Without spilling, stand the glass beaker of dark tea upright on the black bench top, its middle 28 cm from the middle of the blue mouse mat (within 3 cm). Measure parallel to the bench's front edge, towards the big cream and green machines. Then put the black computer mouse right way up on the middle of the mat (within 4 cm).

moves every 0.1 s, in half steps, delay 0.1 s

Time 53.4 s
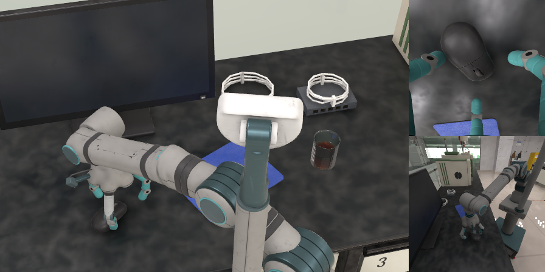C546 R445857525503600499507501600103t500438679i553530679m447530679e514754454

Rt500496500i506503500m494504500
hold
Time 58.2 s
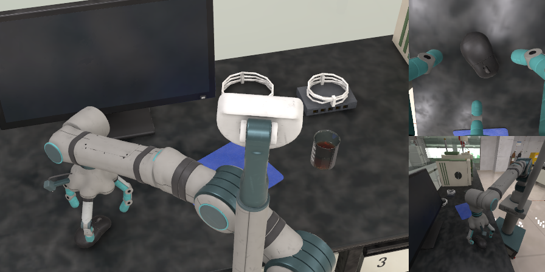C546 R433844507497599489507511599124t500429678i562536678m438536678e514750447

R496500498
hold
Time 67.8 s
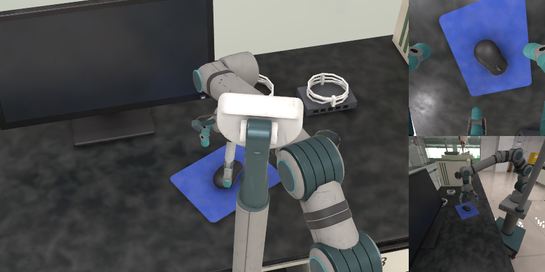C546 R521829546498600494515506599162t500410679i579545679m421546678e553733452

R511438464508500496500
R509456472506500496500
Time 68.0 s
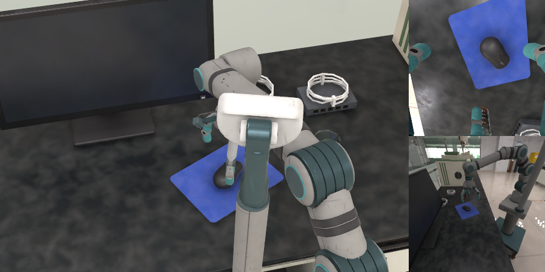C546 R522824543499600497515503599162t500410679i579545679m421546678e554730448

R506470482504500496500
R504486492502500498500
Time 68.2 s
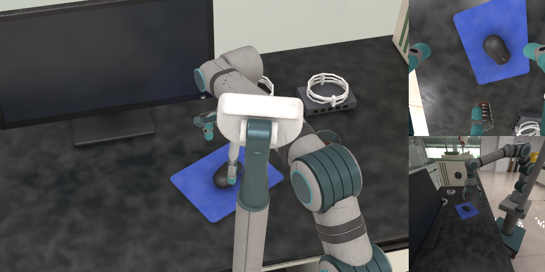C546 R523819541500600500515500599162t500410679i579545679m421546678e556727443

hold
R500500500
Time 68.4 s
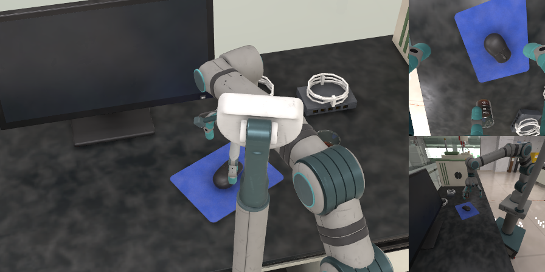C546 R523818540500600501515499599162t500410679i579545679m421546678e557727441

hold
hold
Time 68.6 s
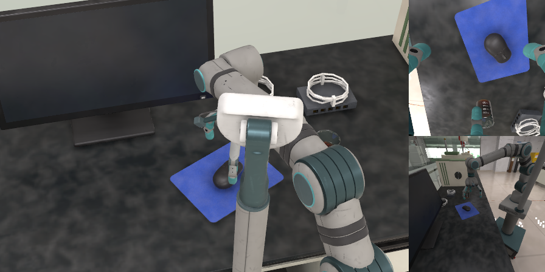C546 R523818540500600500515500599162t500410679i579545679m421546678e557727441

hold
hold
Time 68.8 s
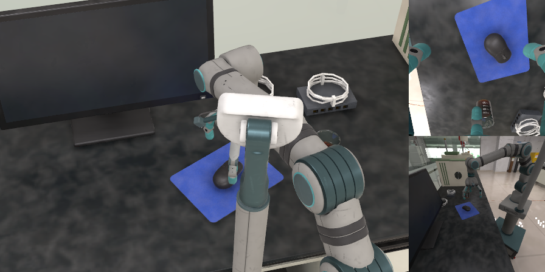C546 R523818540500600500515500599162t500410679i579545679m421546678e557727441

hold
hold
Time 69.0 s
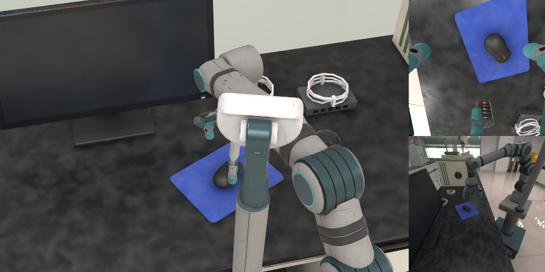C546 R523818540500600500515500599162t500410679i579545679m421546678e557727441

hold
hold
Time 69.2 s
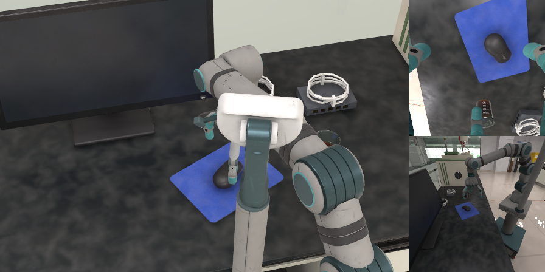C546 R523818540500600500515500599162t500410679i579545679m421546678e557727441

done
